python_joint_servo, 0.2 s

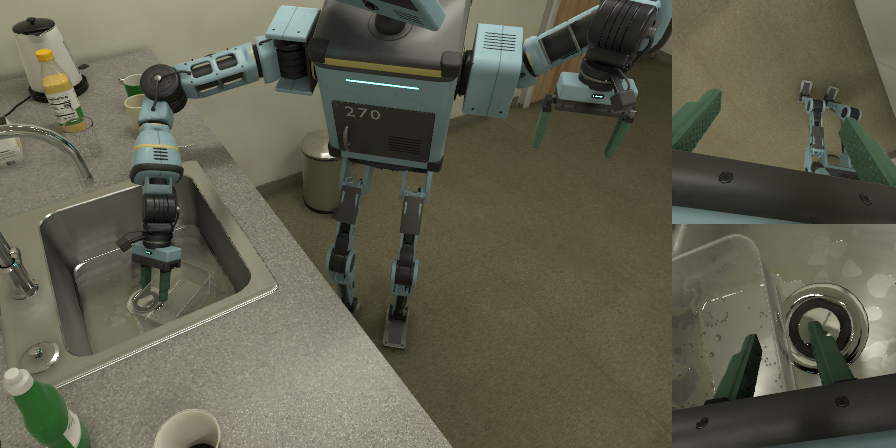R joints 102 62 -112 84 -117 28 -125, 592 -452 34, 55 3 -84, -17 -97 -15, 44. L joints 14 130 29 100 132 -95 26, 407 384 481, 0 0 -100, 0 -100 0, 110. Torso joints 430. Camera 1213 153 965, -71 -18 -68, -24 97 0
right.servo_j([1.782, 1.087, -1.952, 1.465, -2.047, 0.484, -2.181])
right.gripper.move(0.044)
left.servo_j([0.240, 2.275, 0.497, 1.744, 2.298, -1.658, 0.453])
left.gripper.move(0.110)
torso.move(0.430)

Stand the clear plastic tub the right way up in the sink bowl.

right.servo_j([1.785, 1.094, -1.951, 1.475, -2.051, 0.490, -2.179])
